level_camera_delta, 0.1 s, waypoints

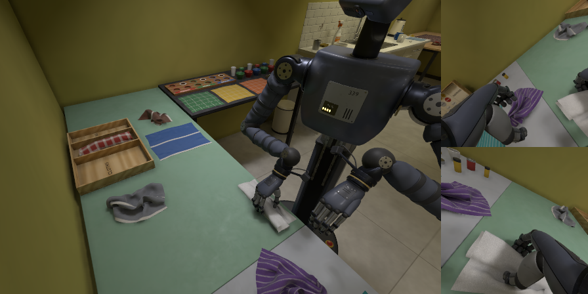R 202 713 529, 9 98 -19, -90 0 -43, 48, tips 15 15 124, 21 78 125, 4 78 125, -13 78 122, -27 82 111. L 310 554 377, -12 99 -7, 84 14 53, 60, tips 15 -9 124, 21 -84 125, 4 -84 125, -13 -85 122, -28 -87 109. Base. Camera 732, 1 61 79, 100 -2 0

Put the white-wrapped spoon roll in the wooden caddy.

R500500500500500501492t500504500i500495500m500495500r500494500l499503498 L500500500500500500499t500500500i500500500m500500500r500500500l500501500 B500500500
